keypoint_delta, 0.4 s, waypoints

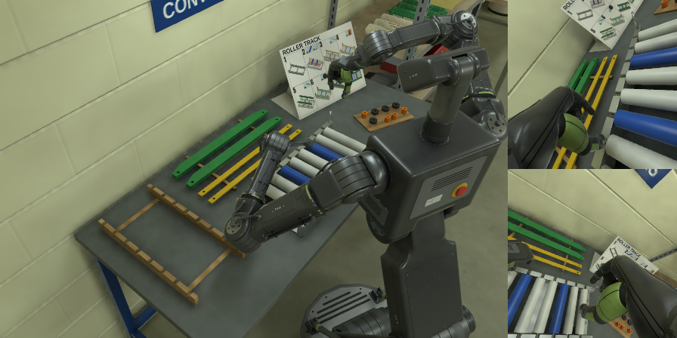R 265 784 1162, 0 100 -1, -55 1 83, 25, tips 15 19 125, 15 75 126, 6 43 75, -10 40 66, -21 39 60. L 75 1044 1113, -1 100 9, 9 9 -99, 24, tips 15 -20 125, 15 -74 125, 6 -44 74, -10 -40 66, -21 -39 60. Base. Camera 1156, 0 70 72, 100 0 0

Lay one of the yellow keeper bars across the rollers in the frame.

R454598555497500511502499491t501509499i501490499m500501499r500501499l500500500 L390511481516498500483504471t500495500i500506500m500500500l500499500 B500500500
